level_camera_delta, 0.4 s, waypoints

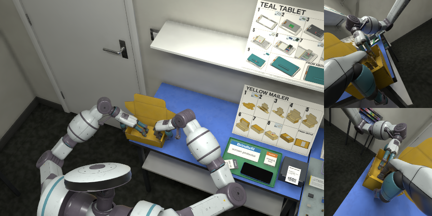R -91 1655 1069, -3 100 2, -92 -4 39, 18, tips 22 41 152, 29 78 154, 6 81 154. L -256 1679 1123, 24 97 -6, -93 25 27, 100, tips 21 2 153, 30 -118 155, 6 -118 155. Base. Camera 2487, -5 79 61, 100 6 0

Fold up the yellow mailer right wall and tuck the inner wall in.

R500501501500500500482t501517495i500487497m500495499 L500506500500500503499t500500500i500500500m500504501 B500500500
